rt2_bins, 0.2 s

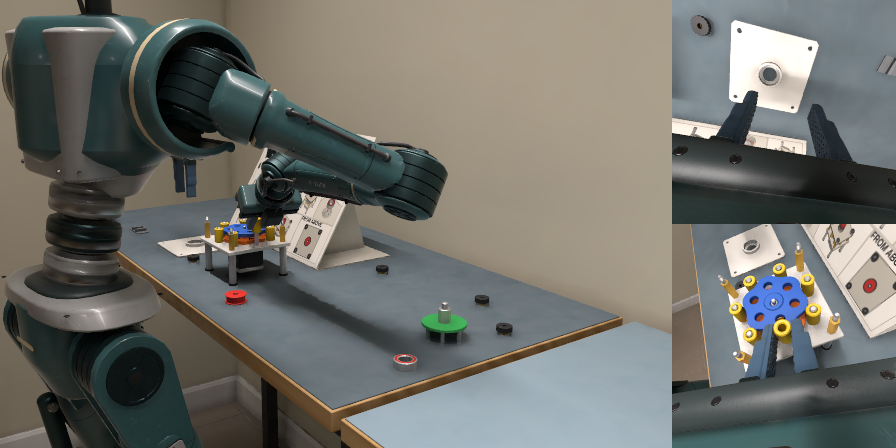R 348 51 119, 27 74 -62, 94 -34 0, 17. L 386 370 132, 0 0 -100, 17 98 0, 56. Base. Camera -480 -1050 455, 67 71 -24, 73 -69 0

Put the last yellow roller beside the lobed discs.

0 128 128 125 128 128 128 229 128 128 128 128 128 128 126 128 128 128
